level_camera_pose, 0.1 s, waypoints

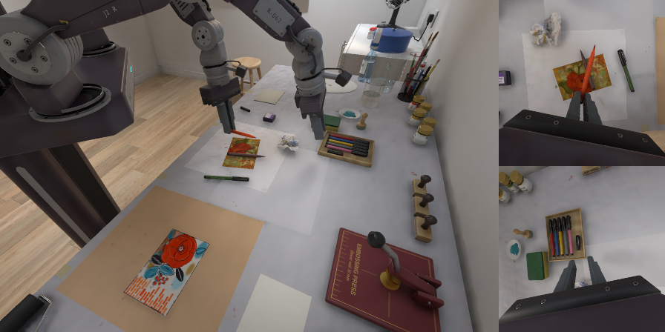R 198 387 569, 33 94 10, -30 20 -93, 27. L -71 404 619, 13 98 -12, -65 0 -76, 9. Camera 482, -1 68 74, 100 2 0
R549597392533594510470520407027 L482601405513598488435500424009

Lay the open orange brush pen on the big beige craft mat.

R525593391508599507452510413027 L482601405513599489435500424000
